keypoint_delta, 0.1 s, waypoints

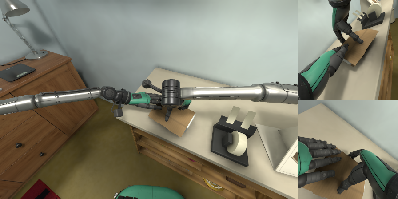R 106 407 299, -1 100 -1, 61 2 79, 96, tips 15 -13 122, 23 105 124, 7 107 125, -10 40 66, -22 40 59. L -7 445 317, 29 96 0, -91 28 -30, 29, tips 56 -104 74, 27 -142 99, 4 -153 102, -18 -145 98, -40 -121 88. Base. Camera 455, -1 74 67, 100 1 0

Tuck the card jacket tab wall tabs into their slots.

R491513487521512526515484518t500501501i500500500m500500500r500500499l500500499 L503501502503496496477508488t500500500i500497496m500510511r501509509l499498497 B500500500
